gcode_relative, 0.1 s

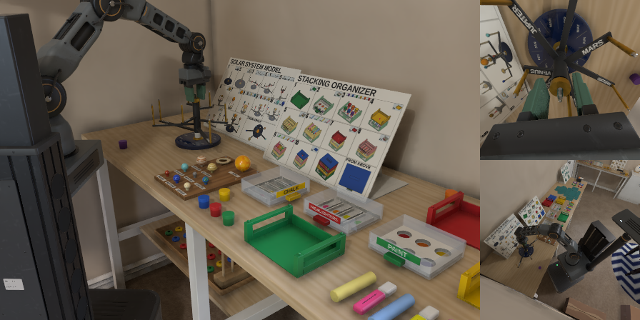R 451 -360 933, 0 0 -100, -70 71 0, 36. Base. Camera -1048 -608 1285, 93 6 -37, 5 -100 -2

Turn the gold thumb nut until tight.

G91 G1 X0.0 Y0.0 Z0.0 A0.0 B0.0 C10.6 S36.3
